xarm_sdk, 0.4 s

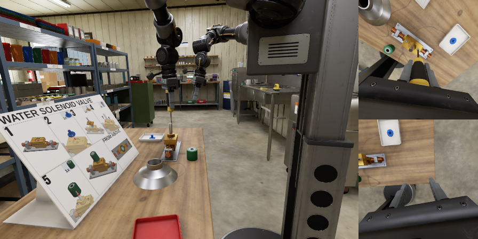R 405 -298 204, 23 9 -97, 37 -93 0, 55. L 442 -18 203, -2 -3 -100, 59 -81 1, 29. Camera 137 759 336, 32 -92 -23, -95 -32 -3
right.set_servo_cartesian([405.5, -297.8, 203.7, 179.7, -14.1, 22.0])
right.set_gripper_position(428)
left.set_servo_cartesian([441.8, -18.0, 202.9, 179.5, 1.7, 36.0])
left.set_gripper_position(224)

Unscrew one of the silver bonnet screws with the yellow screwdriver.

right.set_servo_cartesian([405.7, -297.7, 203.6, 179.7, -14.1, 22.0])
left.set_servo_cartesian([442.2, -17.2, 197.1, 179.3, 1.6, 57.8])
left.set_gripper_position(2)
